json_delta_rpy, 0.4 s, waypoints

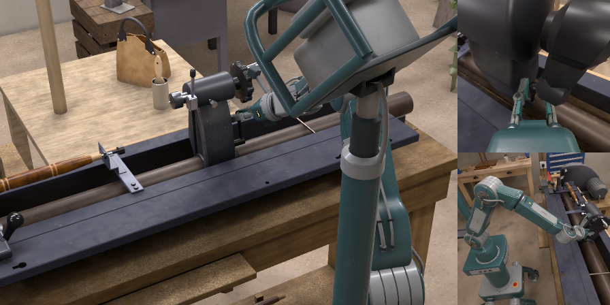R 661 -93 1010, 77 41 -49, 47 -88 0, 16. Camera -684 731 1951, 72 -42 -55, -52 -85 -2

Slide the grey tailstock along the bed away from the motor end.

{"arm": {"position": {"x": 0.4, "y": -1.7, "z": 0.1}, "rotation": {"roll": -0.8, "pitch": -0.5, "yaw": -0.5}, "grip": 0.37}}
